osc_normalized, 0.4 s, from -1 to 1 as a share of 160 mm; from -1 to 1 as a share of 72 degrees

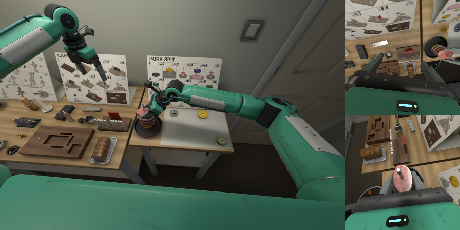R 523 178 133, 0 71 -70, 100 1 0, 51. L 600 403 282, 0 0 -100, -33 -94 0, 110. Base. Head 5 52. Camera 131 8 622, 62 5 -79, 8 -100 0

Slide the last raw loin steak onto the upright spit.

[0.000, 0.000, -0.005, 0.000, 0.000, 0.000, -0.20, 0.000, 0.000, 0.000, 0.000, 0.000, 0.000, -1.00, 0.000, 0.000, 0.000, 0.000, 0.000]
